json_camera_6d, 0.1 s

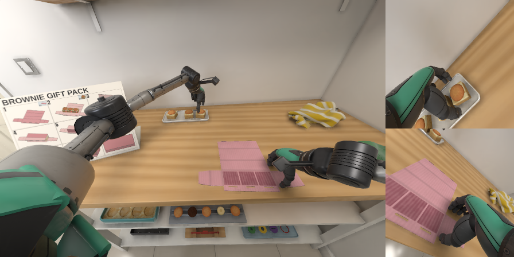R 282 151 431, 6 79 61, 4 -62 79, 63, tips 14 10 124, 21 88 125, 4 88 125, -12 88 122, -27 89 109. L 42 -123 719, 5 79 61, -25 60 -76, 71, tips 15 -4 124, 23 -89 125, 6 -90 125, -10 -40 66, -22 -39 60. Base. Head 28 30. Camera 414, -7 -79 -60
{"right": {"position": [0.282, 0.151, 0.431], "rotation": [-0.997, 0.024, 0.074, 0.043, -0.616, 0.786], "gripper": 0.063, "thumb": [0.014, 0.010, 0.124], "index": [0.021, 0.088, 0.125], "middle": [0.004, 0.088, 0.125], "ring": [-0.012, 0.088, 0.122], "little": [-0.027, 0.089, 0.109]}, "left": {"position": [0.042, -0.123, 0.719], "rotation": [0.968, 0.107, -0.227, -0.246, 0.598, -0.763], "gripper": 0.071, "thumb": [0.015, -0.004, 0.124], "index": [0.023, -0.089, 0.125], "middle": [0.006, -0.090, 0.125], "ring": [-0.010, -0.040, 0.066], "little": [-0.022, -0.039, 0.060]}, "base": [0.000, 0.000, 0.000], "head": [0.488, 0.525]}

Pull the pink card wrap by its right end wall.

{"right": {"position": [0.283, 0.155, 0.432], "rotation": [-0.997, 0.023, 0.075, 0.044, -0.617, 0.786], "gripper": 0.075, "thumb": [0.016, -0.002, 0.123], "index": [0.021, 0.089, 0.125], "middle": [0.004, 0.088, 0.125], "ring": [-0.012, 0.089, 0.122], "little": [-0.028, 0.091, 0.108]}, "left": {"position": [0.042, -0.123, 0.719], "rotation": [0.968, 0.108, -0.227, -0.246, 0.598, -0.763], "gripper": 0.071, "thumb": [0.015, -0.004, 0.124], "index": [0.023, -0.089, 0.126], "middle": [0.006, -0.090, 0.125], "ring": [-0.010, -0.040, 0.065], "little": [-0.021, -0.039, 0.060]}, "base": [0.000, 0.000, 0.000], "head": [0.486, 0.524]}
